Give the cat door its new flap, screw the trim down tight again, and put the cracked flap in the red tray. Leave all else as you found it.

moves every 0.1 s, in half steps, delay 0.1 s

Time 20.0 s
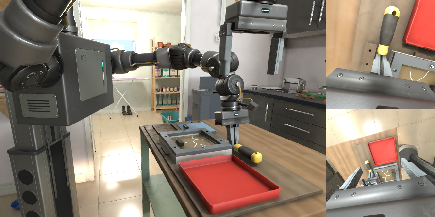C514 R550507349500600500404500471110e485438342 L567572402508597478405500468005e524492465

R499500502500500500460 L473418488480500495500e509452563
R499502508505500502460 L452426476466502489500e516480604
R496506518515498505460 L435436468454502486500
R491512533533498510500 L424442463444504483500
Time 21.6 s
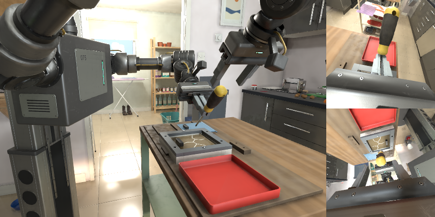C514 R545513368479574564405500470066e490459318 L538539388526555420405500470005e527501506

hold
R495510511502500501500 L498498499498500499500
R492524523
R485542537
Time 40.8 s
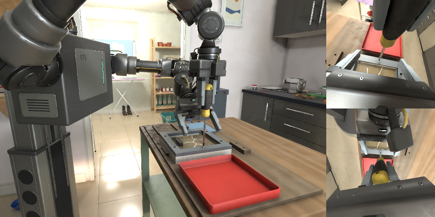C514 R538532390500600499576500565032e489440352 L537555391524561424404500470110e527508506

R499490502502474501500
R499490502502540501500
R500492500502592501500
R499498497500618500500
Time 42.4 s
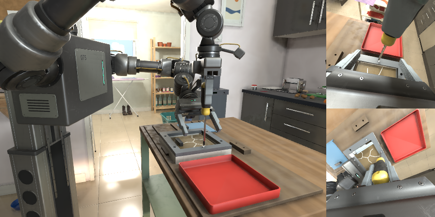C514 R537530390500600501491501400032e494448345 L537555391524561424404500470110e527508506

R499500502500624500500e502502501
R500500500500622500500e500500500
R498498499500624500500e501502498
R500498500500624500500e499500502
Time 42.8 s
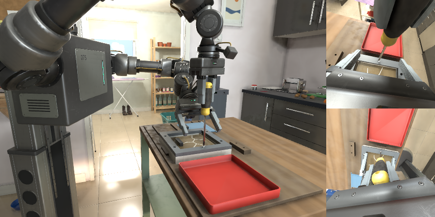C514 R537530390500600500418500443032e494448345 L537555391524561424404500470110e527508506

R499500502500624500500e498496504
R499500502499622502500e501498503
R500500500499614502500e503502499
R500506500502574501500e501502498
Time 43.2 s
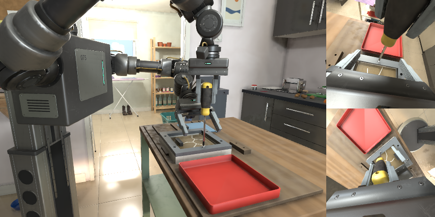C514 R537530390500600500404500527032e494448346 L537555391524561424404500470110e527508506

R500514500
R498510499500506500500
R499506502500500500500
R500506500
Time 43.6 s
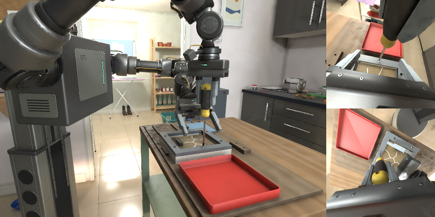C514 R537532390500600500418500557032e494448346 L537555391524561424404500470110e527508506

hold
hold
R500506500500450500500e495490506
R500506500500402500500
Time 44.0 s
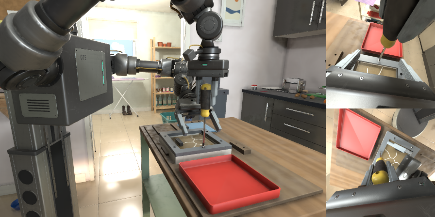C514 R537532390500600500418500557032e494448346 L537555391524561424404500470110e527508506

R500506500500378500500
R500506500500376500500e486478516
R500506500500374500500
R500506500500374500500
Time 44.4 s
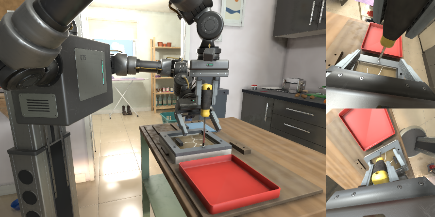C514 R537532390500600501401500486032e492444348 L537555391524561424404500470110e527508506

R500506500500374500500
R503506499501376498500e495492506
R503506499501374498500e501502498
R503504499501374498500e502504496
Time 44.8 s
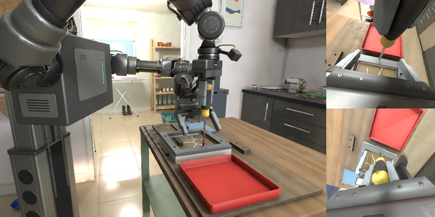C514 R537532390499600500447500415032e489440351 L537555391524561424404500470110e527508506

R502506501501374498500e501502498
R502506501501374498500e502502496
R502506501501374498500
R504506502503374499500e502502495
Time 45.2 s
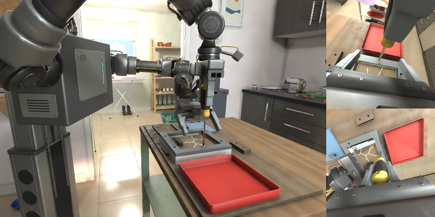C514 R537532390499600500531500405032e489441351 L537555391524561424404500470110e527508506

R504506502503376499500e503506493
R504506502503376499500e503506493
R502506501503374499500e501506492
R501506503503374499500
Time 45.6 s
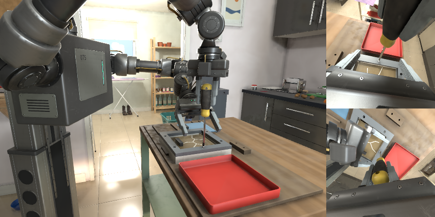C514 R538531390499600499593500463032e489440352 L537555391524561424405500470110e527508506

R501506503503374499500e502504495
R501506503502374501500
R501506503502376501500
R501504503502382501500
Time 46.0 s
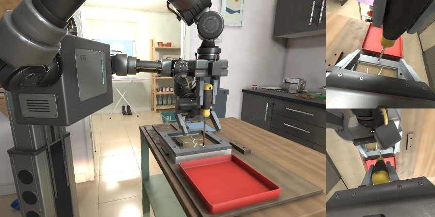C514 R538531390500600499588500547032e489440352 L537555391524561424404500470110e527508506

R501498503502422501500
R501490503502476501500
R499490502502542501500
R497494501503590499500
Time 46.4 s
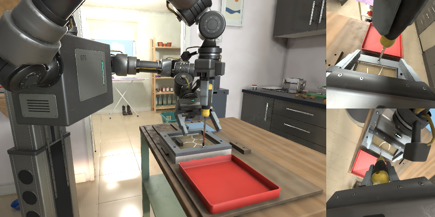C514 R538531390499600500552501586032e487437355 L537555391524561424405500470110e527508506

R499498497500616500500
R501498498500622500500
R500500500500624500500
R500500500500622500500
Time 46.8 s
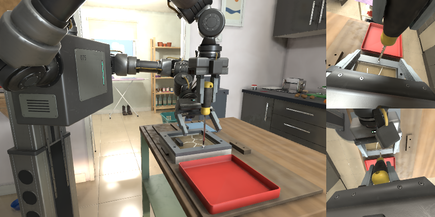C514 R538530390500600501596500529032e489441350 L537555391524561424405500470110e527508506

R500500500499622502500
R498500499499622502500
R498500499500624500500e510514493
R498500499500624500500
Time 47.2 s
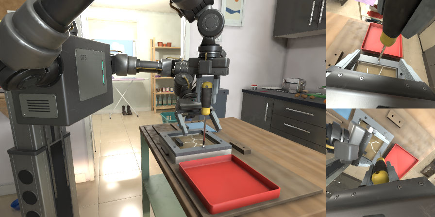C514 R538530390500600500584501446032e493446347 L537555391524561424405500470110e527508506

R497498501500622500500
R498500499499622502500e505506498
R500500500499624502500e501498503
R499500502500624500500e498494505
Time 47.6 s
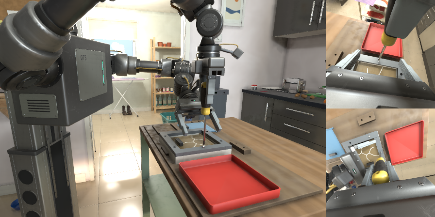C514 R538530390500600501513501401032e494448345 L537555391524561424404500470110e527508506

R499500502500622500500
R497498501500622500500e499498502
R498498499499624502500e498496504
R500498500499624502500e498494505
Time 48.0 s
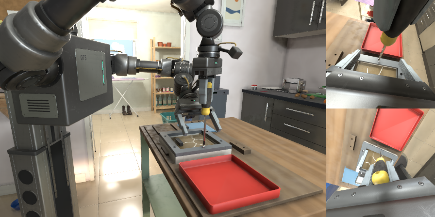C514 R538530390500600501432500427032e494448345 L537555391524561424404500470110e527508506

R499500502500624500500e500500500
R499500502500624500500e500500500
R500500500500622500500e500502500
R500500500500614500500e502502501
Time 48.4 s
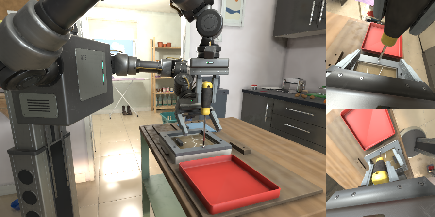C514 R537530390500600500400500506032e494448346 L537555391524561424404500470110e527508506

R500506500500574500500
R500514500500530500500
R500512500
hold
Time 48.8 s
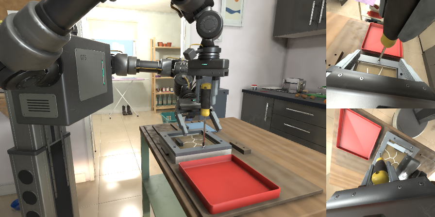C514 R538531390500600500418500557033e495449345 L537555391524561424404500470110e527508506

hold
hold
R500506500502450501500e494490504
R500506500500402500500
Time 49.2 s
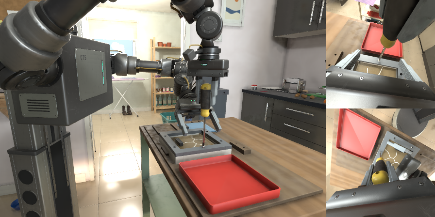C514 R537531390500600500417500556032e495449345 L537555391524561424404500470110e527508506

R500506500500376500500
R500506500500374500500
R500506500500376500500e487478514
R500504500500376500500
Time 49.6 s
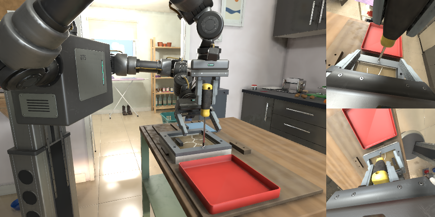C514 R537531390500600500403500475032e492445347 L537555391524561424404500470110e527508506

R500506500501374498500
R503504499501374498500
R503504499501376498500e494492508
R502504501501374498500e499500502
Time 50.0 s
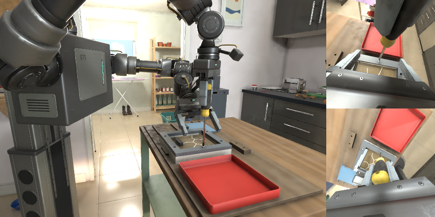C514 R537531390499600500457500410032e490441350 L537555391524561424404500470110e527508506

R502504501501374498500e503504497
R504504502501374498500e503502497
R504504502503374499500e502504495
R502504501503374499500
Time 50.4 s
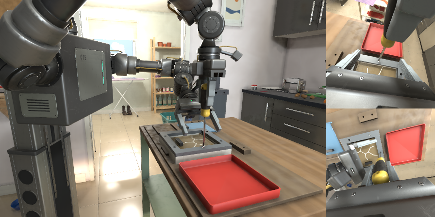C514 R537531390499600500542500409032e490441351 L537555391524561424404500470110e527508506

R502504501503376499500e501502494
R501506503503376499500e504506491
R503504503503376499500e502504495
R501504503503374499500e502504495
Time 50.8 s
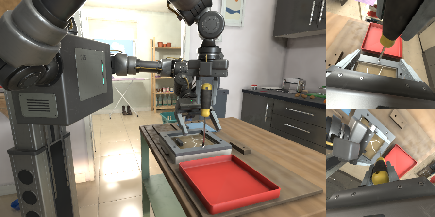C514 R538531390500600499596500473032e489440351 L537555391524561424404500470110e527508506

R501504503503374499500
R501504503503374499500e501504494
R501506503502374501500
R501504503502382501500
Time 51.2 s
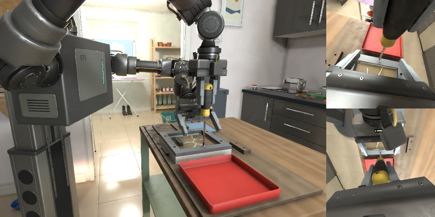C514 R538531390500600499583500556032e489440352 L537555391524561424404500470110e527508506

R501498503502422501500
R499490502502474501500
R499490502502540501500
R500494500502592501500
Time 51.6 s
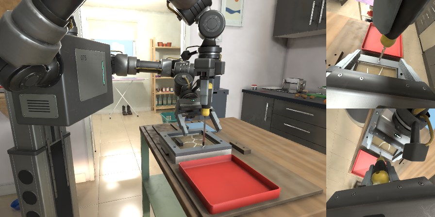C514 R538530390500600500554500584032e487438353 L537555391524561424404500470110e527508506

R499498497500618500500
R501498498500622500500
R500500500500622500500
R500500500500622500500
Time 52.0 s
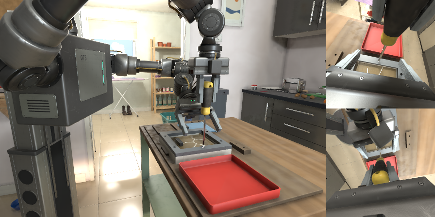C514 R538530390500600501598500519032e490442349 L537555391524561424405500470110e527508506

R498500499500624500500
R498500499499622502500e510514493
R498500499499622502500
R499500502500622500500
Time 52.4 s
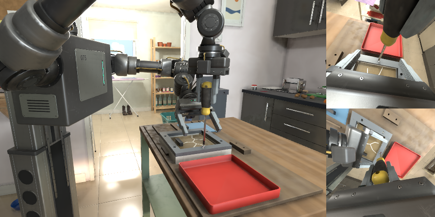C514 R538530390500600501577501437032e493446346 L537555391524561424404500470110e527508506

R499500502498624499500e503504497
R500498500500624500500
R497498501500622500500e497494503
R498500499500622500500
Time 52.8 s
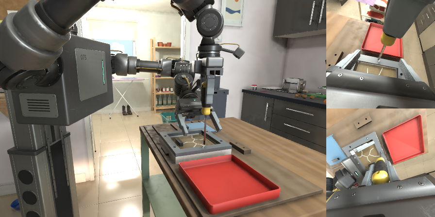C514 R538530390500600501501501400032e494448346 L537555391524561424404500470110e527508506

R498498499499624502500e498496504
R500500500501624503500e499498502
R499500502500624500500e497494503
R499500502500622500500e500502500
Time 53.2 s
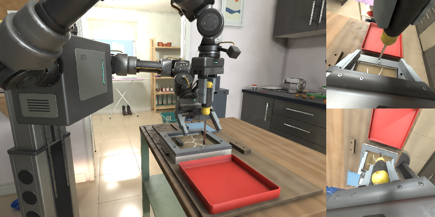C514 R538530390500600501424500435032e494448346 L537555391524561424404500470110e527508506

R499498502500622500500e500500500
R500500500499624502500e499498502
R500500500499624502500e499498502
R500500500500614500500e501502498
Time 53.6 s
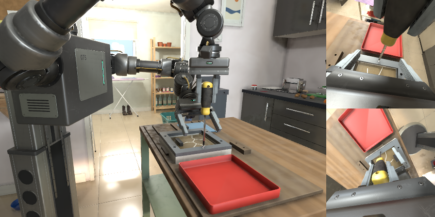C514 R538530390500600500401500516032e494448346 L537555391524561424404500470110e527508506

R500506500500574500500e501502498
R498512499500532500500
R498512499e499498502
hold
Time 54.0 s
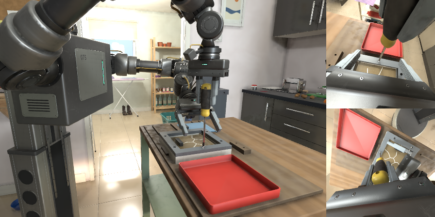C514 R538531390500600500418500557032e494448346 L537555391524561424404500470110e527508506

hold
hold
hold
R500506500502450501500
